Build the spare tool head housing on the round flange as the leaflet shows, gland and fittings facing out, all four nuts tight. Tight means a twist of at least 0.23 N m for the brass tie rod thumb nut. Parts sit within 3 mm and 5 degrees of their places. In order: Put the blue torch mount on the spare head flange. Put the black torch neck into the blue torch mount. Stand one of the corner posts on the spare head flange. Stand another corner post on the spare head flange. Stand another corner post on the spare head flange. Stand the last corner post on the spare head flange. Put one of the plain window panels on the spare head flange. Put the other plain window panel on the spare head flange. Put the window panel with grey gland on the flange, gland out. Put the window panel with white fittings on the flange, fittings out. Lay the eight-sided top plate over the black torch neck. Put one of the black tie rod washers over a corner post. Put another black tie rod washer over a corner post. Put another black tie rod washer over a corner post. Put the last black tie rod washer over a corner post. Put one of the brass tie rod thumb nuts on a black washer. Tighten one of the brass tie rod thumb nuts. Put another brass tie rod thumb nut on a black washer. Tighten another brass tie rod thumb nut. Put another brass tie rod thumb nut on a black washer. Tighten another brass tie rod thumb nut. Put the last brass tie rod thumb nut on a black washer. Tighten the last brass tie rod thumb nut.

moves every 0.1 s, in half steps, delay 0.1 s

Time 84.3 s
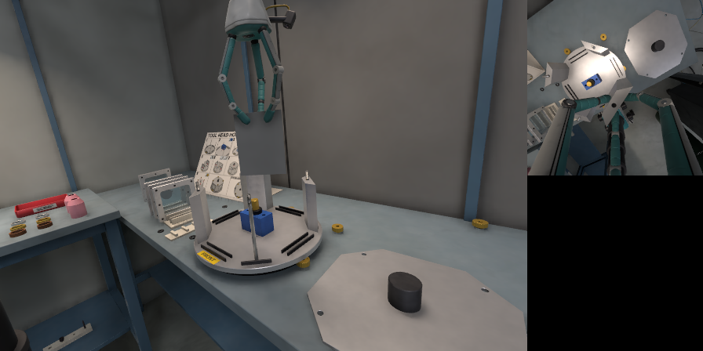C514 R495499372500600499476499403029t500484702i519513700m480512700e498440284

B494509500
hold
hold
hold
hold
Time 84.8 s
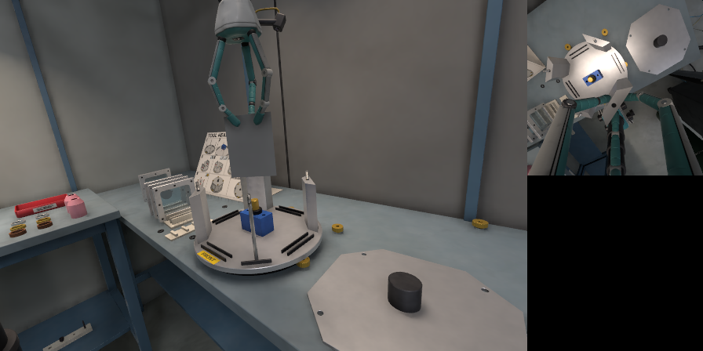C514 R493500372500600500476499403029t500484702i519513700m480512700e492440284

hold
hold
hold
hold
hold
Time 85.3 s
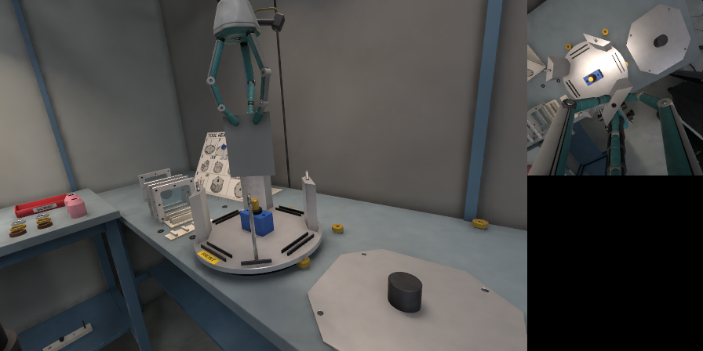C514 R492499372500600499476499403029t500484702i519513700m480512700e492440285

hold
hold
R496494500
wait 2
R492502488500496500500
R491510474500488500500
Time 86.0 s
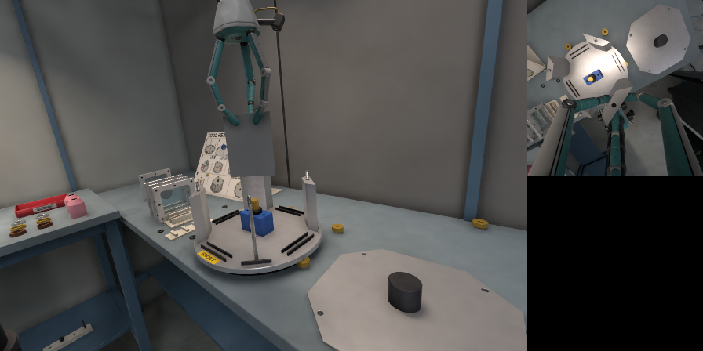C514 R492499372500600499476499403029t500484702i519513700m480512700e492440285

R485518460500474500500
R483520454500464500500
R481518458500464500500
R483512468500472500500
R486506478
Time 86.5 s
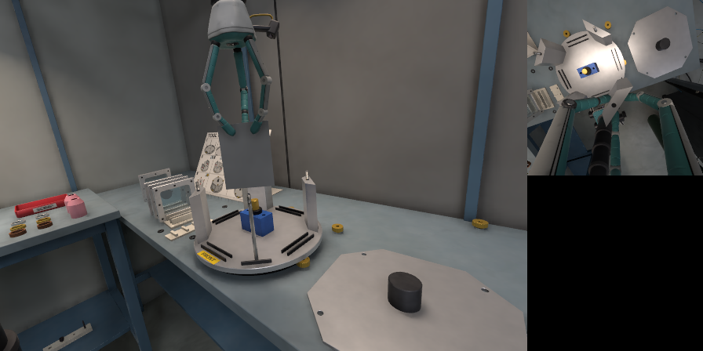C514 R490504365500600500494500400029t500484702i519513700m480512700e491442278

R490500488500492500500
hold
R496496496
hold
hold
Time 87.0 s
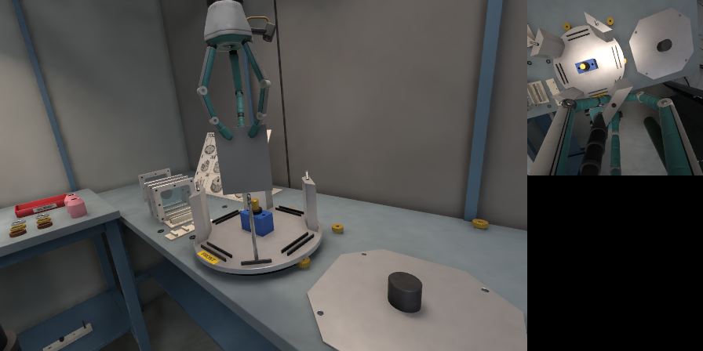C514 R489505363500600500499500400029t500484702i519513700m480512700e490443275

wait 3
R494494498502498500500
R494496494506496500500
R492498492508494500500
R494502492
R494506496504498500500
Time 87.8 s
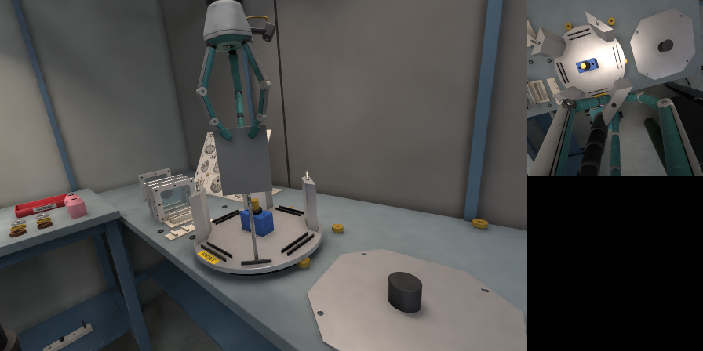C514 R488505362500600502501502400029t500484702i519513700m480512700e490444273

R496508500
R496510500
R496510500
R496512500
R498494500
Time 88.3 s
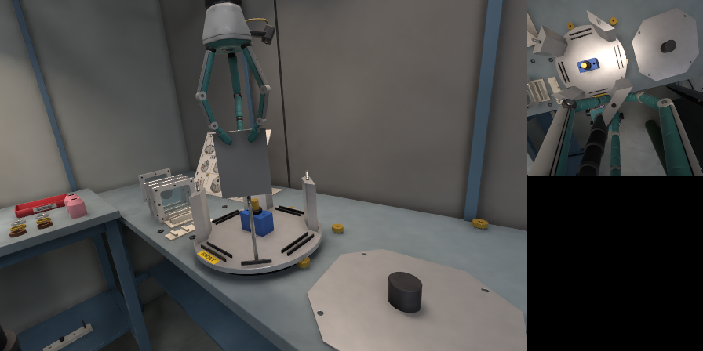C514 R488507362499600504502504400028t500484702i519513700m480512700e489445271

hold
Rt500516495i500498499m501498499
Rt500522493i500496499m501497498
Rt500523491i500494498m502495497
Rt500523491i499487498m502488497
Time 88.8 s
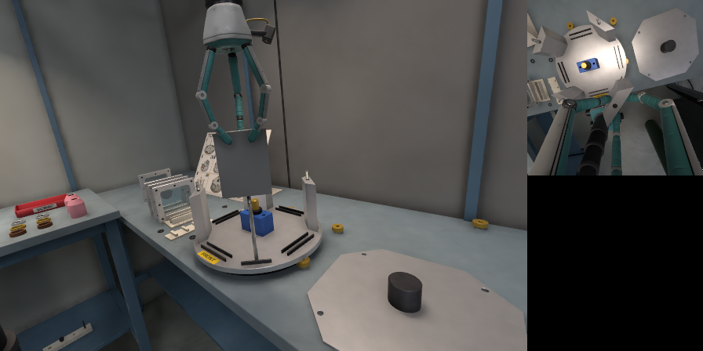C514 R488507362499600503502503400030t500487701i520516700m480516700e489445271

Rt500523491i498481497m503481497
R496490500i495478496m505478497
hold
R496490502
hold
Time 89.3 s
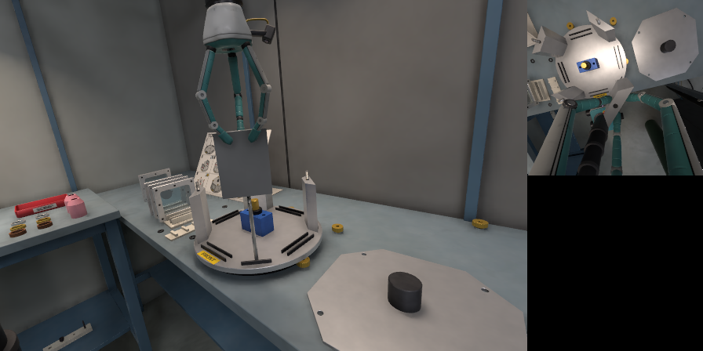C514 R488506361499600503502503400029t500487701i520514700m481515700e489445271

hold
R496492500
hold
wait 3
R494496502500504500500
R494498504498508500500
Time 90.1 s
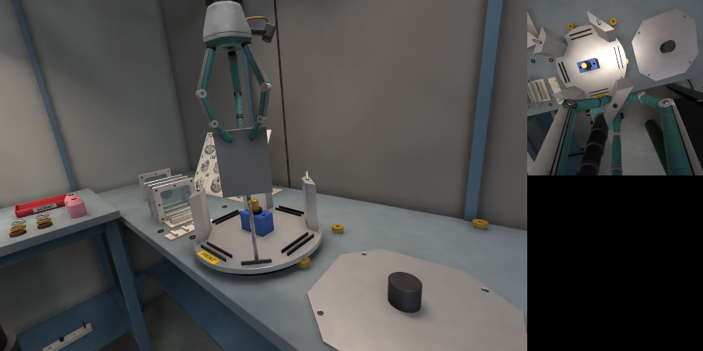C514 R488506362499600503502503400029t500487701i520514700m481515700e489444271

R494502504
R496506504
R496510502
R496510500
R496506500
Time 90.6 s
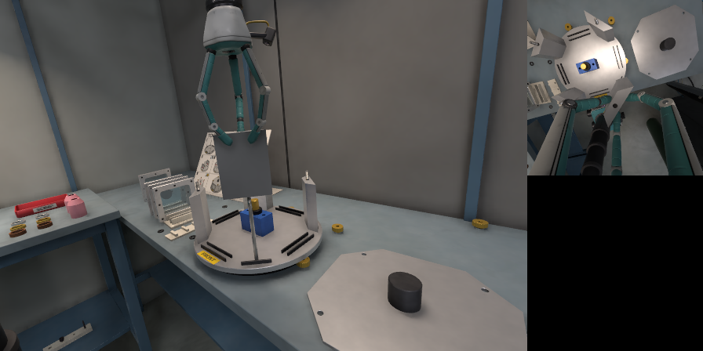C514 R488507362499600502498502400029t500487701i520514700m481515700e490445272

R496502500
hold
hold
hold
R496516500
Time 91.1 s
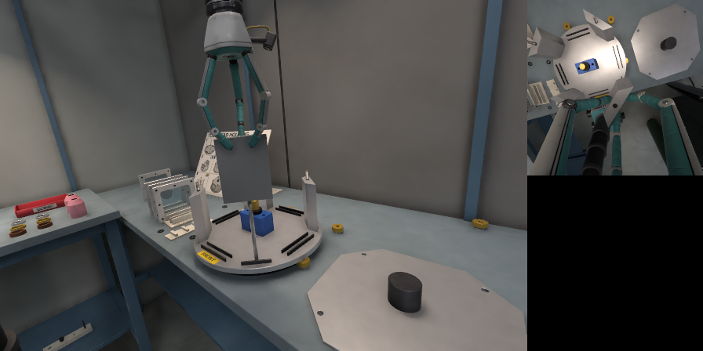C514 R488509362499600503498503400029t500487701i520514700m481515700e490445272

R496542500
R496574500
R498594500
R496606500
R496608500e500528498
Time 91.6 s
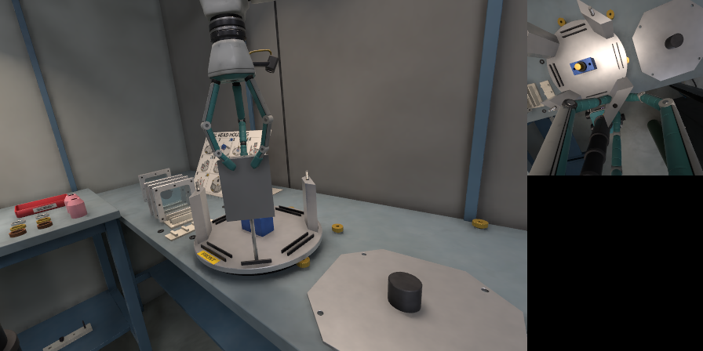C514 R488523362499600502498502400029t500487701i520514700m481515700e490450272

R496606500
R496598500
R496578500
R496554498
R496532500
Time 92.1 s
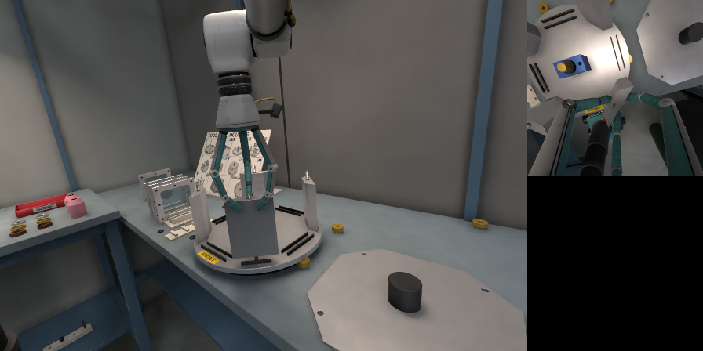C514 R488541362499600502498502400029t500486701i520514700m481515700e490454273

R496516500
R496506500
hold
hold
R496502500t500506499i499498500m499497500
R496500500t500502500i500499500m500499500
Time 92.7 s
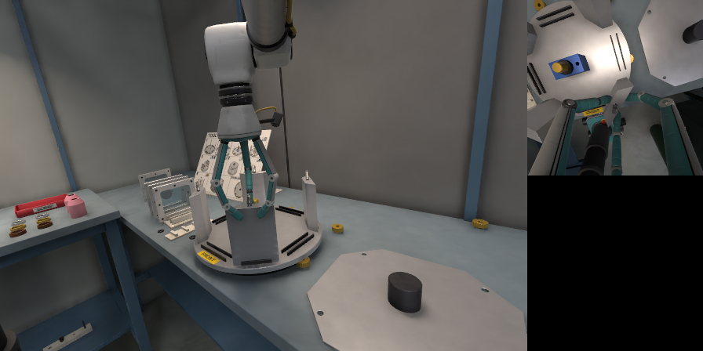C514 R488544362499600503498503400030t500486702i520515700m481516700e490456273

R496496500t500500499i501500500m499500500
R496488500t500499499
R496472500t500499500i502500500m498500500
R494454504t500498500i503500500m497500500
R486436524t500494499i506502500m494501500
R473430547t500486498i510504499m488503499
R450430581500496500500t500483499i513506500m485505500
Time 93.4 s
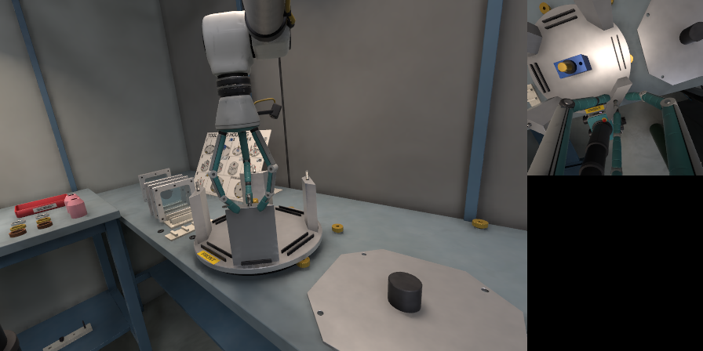C514 R487537364499600503498503400041t500479701i526517700m476517700e491453275

R426438606500490500500t500487499m490503500
R403452622498480500500t500495500i503501500m497500500e517480632
R389468628498470498500i499499500m502498500e511482646
R381484628498464498500i497498500m503498500e501490656
R377498626498460498500i496498500m504498500e491496658
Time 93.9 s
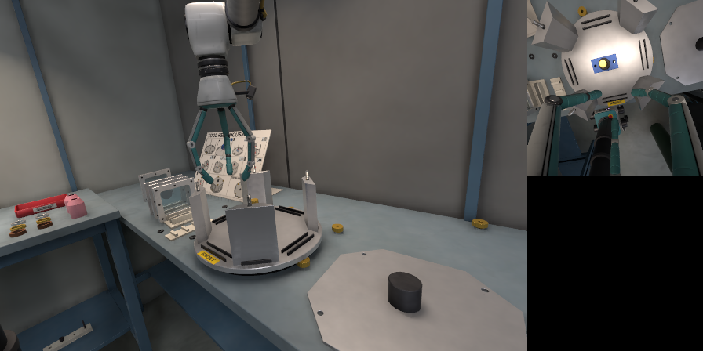C514 R475528382499600502507502400066t500464700i536521700m465520700e494450294

R375506623500458500500i496498500
R375514623500456500500
R375520623500456500500i499499500
R375524623500456500500
R377530624500458500500
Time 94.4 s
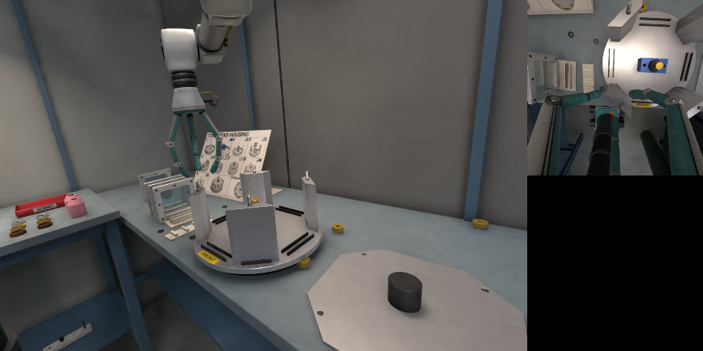C514 R452529407499600500534501406060t500464700i531519700m469518700e490451327

R377534622500458498500
R381536624500460498500
R385538624502462498500
R395538622502470500500
R410538616502480500500
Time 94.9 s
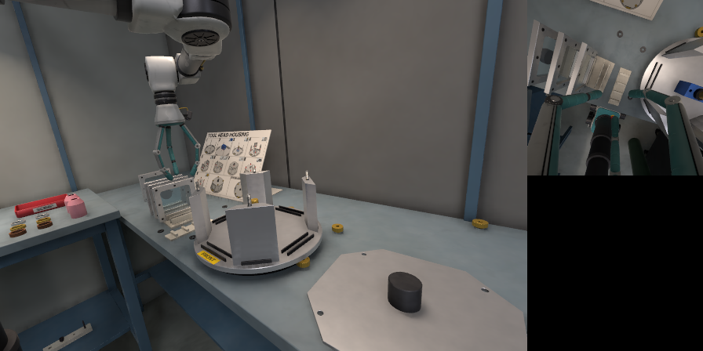C514 R429536431500600499559499419060t500464700i532518700m469518700e475455356

R432530593
R455522565
R475510539
R486504520
R492502510
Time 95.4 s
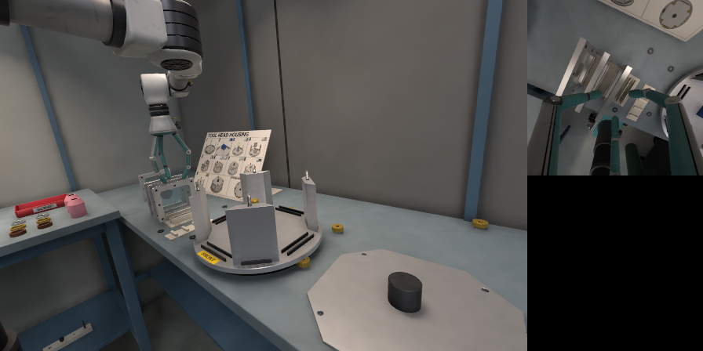C514 R417542448500600499565499424060t500464700i532518700m469518700e461459372

hold
hold
hold
hold
R498512500t500506500i495497500m504497500
R498524502
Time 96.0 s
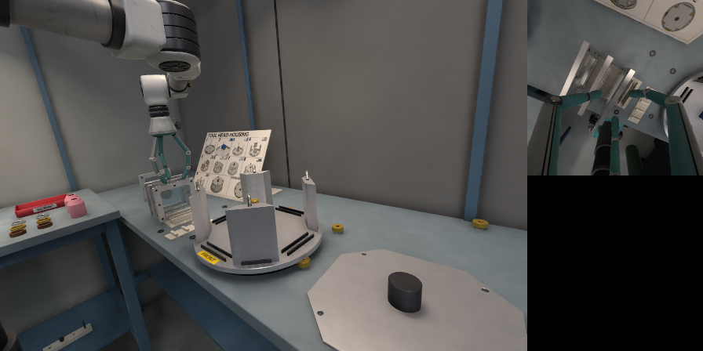C514 R416543450500600500565500424057t500466700i530518700m470518700e460460373

R496534504t500506500i495497500m505497500
R494534504t500504500i495497500m505498500
R494524504502500498500t500510497i488493497m512494497
R494514504t500501500i498499500m502499500
R494506504
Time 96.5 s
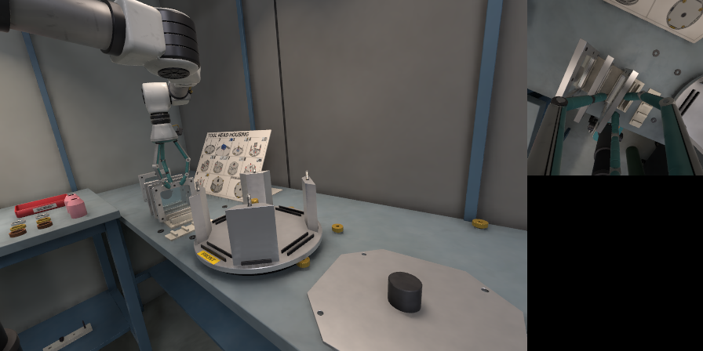C514 R416548450500600500565500424032t500477698i519511698m481512698e459463373

Rt500496501
hold
hold
hold
Rt500514500i492495500m508495500
hold
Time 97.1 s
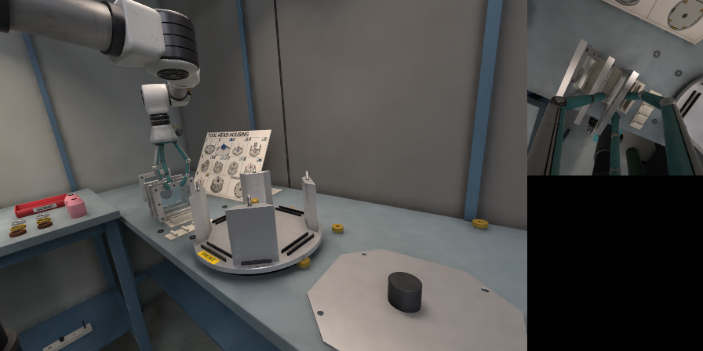C514 R416549451500600500565500424036t500477700i521513700m479513700e458463373

Rt500514499
Rt500516497
Rt500516496i499499499
Rt500514496i498497498m502497499
Ri498492498m502492499
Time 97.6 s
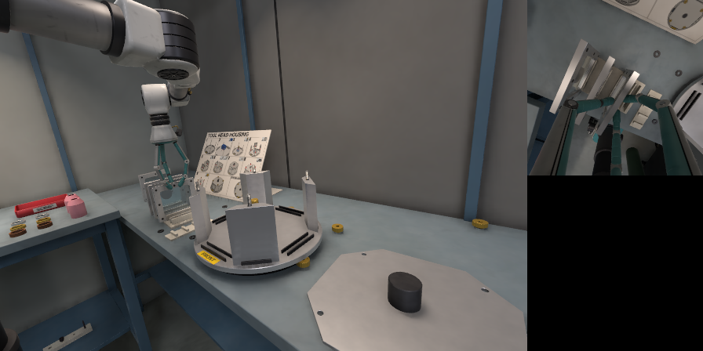C514 R416549451500600500565500424020t500493699i516514700m484514700e458463373

Ri497487497m503487497
Ri497483497m503483496
Ri496480496m503480495
hold
hold
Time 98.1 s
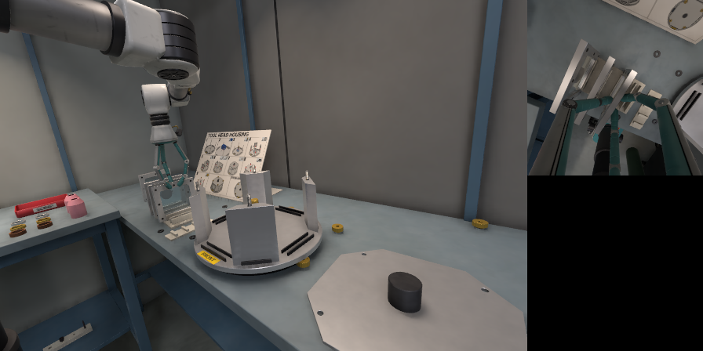C514 R416549451500600501565500424019t500487700i516507699m484507699e458463373

R498486500
R498474500
R496458500
R498446496500502500500
R512428484500504500500
